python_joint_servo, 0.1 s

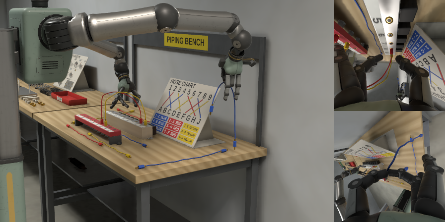R joints 103 29 -121 41 -56 59 -140, 739 -259 319, 12 60 -79, -15 -78 -61, 0, tips 0 -12 129, 23 79 145, 0 3 131, -23 78 145. L joints 85 53 -111 65 -56 47 -74, 575 337 137, -3 -65 -76, 100 -5 0, 28, tips 0 24 145, 23 -100 131, 0 -22 146, -23 -100 131. Torso joints 877. Base. Camera -364 -1832 608, 46 86 -21, 88 -47 0
right.servo_j([1.800, 0.508, -2.109, 0.712, -0.979, 1.024, -2.438])
right.gripper.move(0.000)
right.move_thumb(0.000, -0.012, 0.129)
right.move_index(0.023, 0.079, 0.145)
right.move_middle(0.000, 0.003, 0.131)
right.move_ring(-0.023, 0.078, 0.145)
left.servo_j([1.487, 0.929, -1.936, 1.129, -0.972, 0.822, -1.296])
left.gripper.move(0.028)
left.move_thumb(0.000, 0.024, 0.145)
left.move_index(0.023, -0.100, 0.131)
left.move_middle(0.000, -0.022, 0.146)
left.move_ring(-0.023, -0.100, 0.131)
torso.move(0.877)
base.move(0.000, 0.000, 0.000)

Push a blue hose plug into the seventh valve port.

right.servo_j([1.830, 0.558, -2.015, 0.838, -1.026, 0.919, -2.399])
right.move_thumb(0.000, -0.008, 0.127)
right.move_middle(0.000, -0.004, 0.126)
right.move_ring(-0.023, 0.079, 0.144)
left.servo_j([1.486, 0.930, -1.935, 1.133, -0.971, 0.818, -1.295])
left.move_index(0.023, -0.103, 0.129)
left.move_middle(0.000, -0.023, 0.146)
left.move_ring(-0.023, -0.103, 0.129)
